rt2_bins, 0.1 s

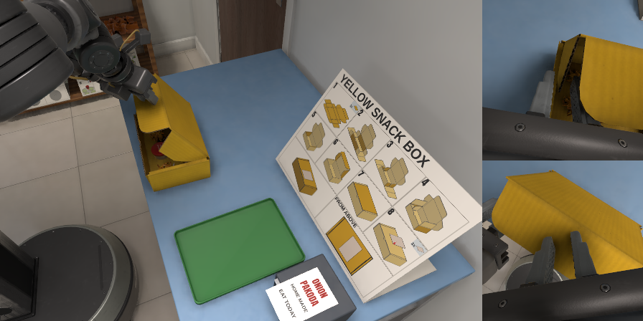R 524 -4 1013, 31 32 -90, 71 -70 0, 22. L 525 107 944, 72 0 -69, 0 -100 -1, 22. Base. Camera 543 -665 1528, 20 61 -77, 95 -31 0

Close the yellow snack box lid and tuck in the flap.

0 128 128 128 128 128 128 205 116 129 139 126 129 127 205 128 128 128
